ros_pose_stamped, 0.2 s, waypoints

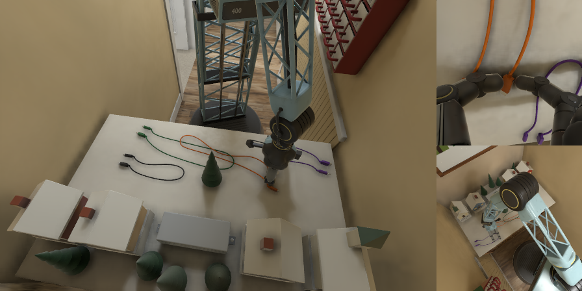R 649 -38 10, -2 6 -100, -84 54 5, 16, tips 0 -20 156, 30 125 157, 0 19 160, -30 124 157. Base. Camera 923 -321 676, -52 15 -84, 24 97 2
pose: {position: {x: 0.6494, y: -0.0379, z: 0.0104}, orientation: {x: -0.479, y: 0.877, z: 0.032, w: 0.005}}
gripper: {position: 0.0157}
thumb: {thumb_x: 0.0000, thumb_y: -0.0204, thumb_z: 0.1559}
index: {index_x: 0.0303, index_y: 0.1245, index_z: 0.1568}
middle: {middle_x: 0.0000, middle_y: 0.0185, middle_z: 0.1602}
ring: {ring_x: -0.0303, ring_y: 0.1242, ring_z: 0.1572}
base: {forward: 0.0000, left: 0.0000, turn_left: 0.000}

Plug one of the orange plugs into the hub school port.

pose: {position: {x: 0.6485, y: -0.0363, z: 0.0044}, orientation: {x: -0.480, y: 0.877, z: 0.036, w: 0.003}}
gripper: {position: 0.0254}
thumb: {thumb_x: 0.0000, thumb_y: -0.0288, thumb_z: 0.1634}
index: {index_x: 0.0303, index_y: 0.1242, index_z: 0.1575}
middle: {middle_x: 0.0000, middle_y: 0.0178, middle_z: 0.1601}
ring: {ring_x: -0.0303, ring_y: 0.1238, ring_z: 0.1575}
base: {forward: 0.0001, left: 0.0000, turn_left: 0.000}
